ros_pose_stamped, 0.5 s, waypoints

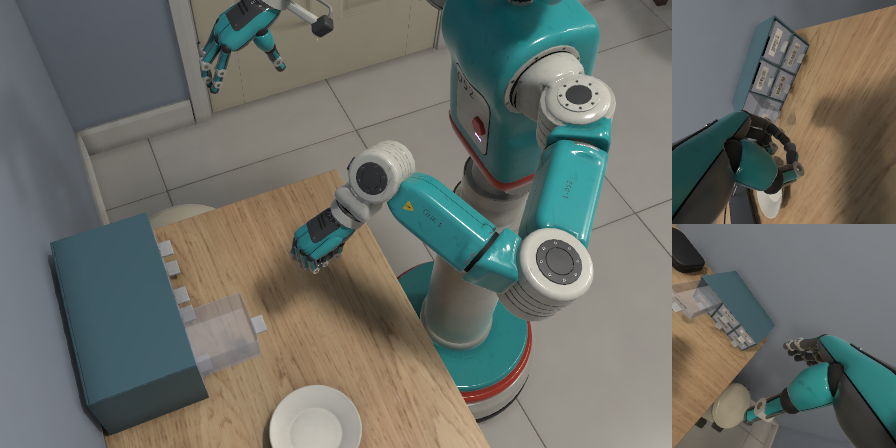R 415 14 297, 0 0 -100, 100 0 0, 63, tips 10 -8 81, 14 69 82, 3 70 83, -8 70 80, -19 69 68. L 391 153 98, 0 13 -99, -99 16 2, 2, tips 11 -21 72, 12 -38 73, 4 -28 48, -7 -27 43, -14 -26 39. Camera 555 582 842, -23 -52 -82, -92 40 0
right_pose: {position: {x: 0.4154, y: 0.0143, z: 0.2972}, orientation: {x: 0.707, y: 0.707, z: -0.001, w: 0.000}}
right_gripper: {position: 0.0634}
right_thumb: {thumb_x: 0.0098, thumb_y: -0.0076, thumb_z: 0.0813}
right_index: {index_x: 0.0139, index_y: 0.0694, index_z: 0.0821}
right_middle: {middle_x: 0.0026, middle_y: 0.0698, middle_z: 0.0827}
right_ring: {ring_x: -0.0083, ring_y: 0.0701, ring_z: 0.0803}
right_little: {little_x: -0.0186, little_y: 0.0686, little_z: 0.0676}
left_pose: {position: {x: 0.3912, y: 0.1525, z: 0.0975}, orientation: {x: -0.647, y: 0.760, z: 0.052, w: 0.042}}
left_gripper: {position: 0.0020}
left_thumb: {thumb_x: 0.0112, thumb_y: -0.0213, thumb_z: 0.0722}
left_index: {index_x: 0.0120, index_y: -0.0381, index_z: 0.0731}
left_middle: {middle_x: 0.0044, middle_y: -0.0284, middle_z: 0.0483}
left_ring: {ring_x: -0.0066, ring_y: -0.0267, ring_z: 0.0430}
left_little: {little_x: -0.0143, little_y: -0.0256, little_z: 0.0389}

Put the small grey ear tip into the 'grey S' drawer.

right_pose: {position: {x: 0.4154, y: 0.0141, z: 0.2971}, orientation: {x: 0.707, y: 0.707, z: -0.002, w: 0.000}}
left_pose: {position: {x: 0.4870, y: 0.1828, z: 0.1253}, orientation: {x: -0.552, y: 0.818, z: 0.122, w: 0.105}}
left_gripper: {position: 0.0003}
left_thumb: {thumb_x: 0.0114, thumb_y: -0.0228, thumb_z: 0.0717}
left_index: {index_x: 0.0122, index_y: -0.0366, index_z: 0.0726}
left_middle: {middle_x: 0.0043, middle_y: -0.0285, middle_z: 0.0475}
left_ring: {ring_x: -0.0066, ring_y: -0.0268, ring_z: 0.0426}
left_little: {little_x: -0.0141, little_y: -0.0256, little_z: 0.0390}
